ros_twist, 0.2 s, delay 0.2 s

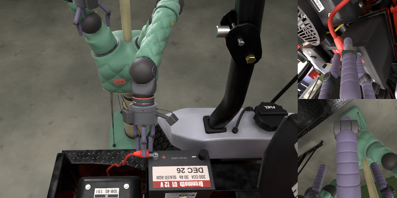R 411 -84 1523, 0 0 -100, 0 -100 0, 102. L 785 93 1333, 59 0 -81, -81 1 -59, 30. Camera 1155 100 2024, -64 1 -77, 2 100 0

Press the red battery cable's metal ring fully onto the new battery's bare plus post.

right_twist: {linear: {x: 0.000, y: 0.000, z: 0.000}, angular: {x: 0.00, y: 0.00, z: 0.00}}
right_gripper: {position: 0.102}
left_twist: {linear: {x: 0.000, y: -0.001, z: -0.020}, angular: {x: 0.00, y: 0.00, z: 0.00}}
left_gripper: {position: 0.000}
